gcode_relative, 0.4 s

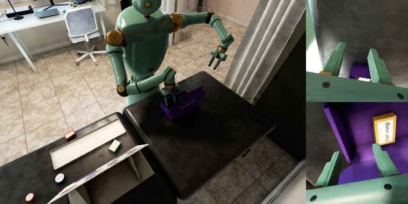R 526 -78 779, 21 0 -98, 1 100 0, 53. L 432 385 819, 0 -37 -93, 100 -1 0, 40. Base. Camera 1068 -556 1578, -57 35 -74, 54 84 -2

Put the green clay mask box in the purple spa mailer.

T1 G91 G1 X-21.6 Y-104.7 Z0.1 A-0.1 B-0.2 C-5.0 S53.0
